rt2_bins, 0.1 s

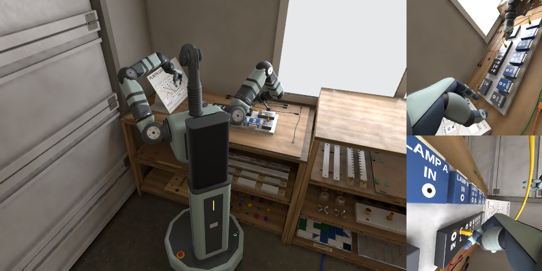R 383 -486 99, 61 -14 -78, 29 96 5, 0, tips 11 55 94, 18 20 94, 5 43 59, -8 36 47. L 483 -39 308, -1 0 -100, -54 84 0, 13, tips 13 -21 104, 13 -57 105, 5 -37 62, -9 -34 55. Base. Camera -982 333 996, 77 -27 -58, -35 -93 -3

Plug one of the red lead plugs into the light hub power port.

0 130 123 133 130 130 123 254 126 117 134 126 140 135 128 127 129 128 128 130 128 128 128 128 128 128 213 128 128 128 128 128 128 128 128 128 128 128 128 128 128 128
